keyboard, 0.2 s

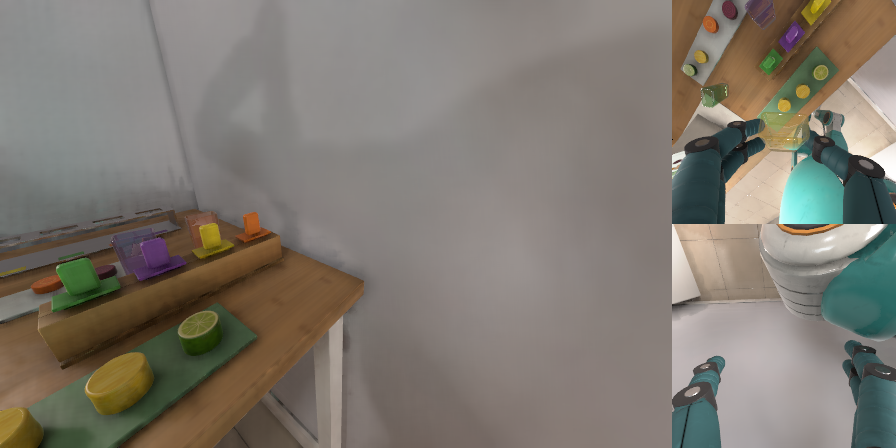R 311 -214 -116, 13 97 19, -80 -1 59, 126, tips 0 -75 146, 12 74 147, -12 74 147. L -230 -24 127, -2 99 -12, 100 2 0, 40, tips 0 28 145, 12 -29 146, -12 -28 146. Base. Head 10 22. Camera 216, 0 37 93, 100 0 0

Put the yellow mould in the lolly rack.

L> x15 B 3 0 -0.9
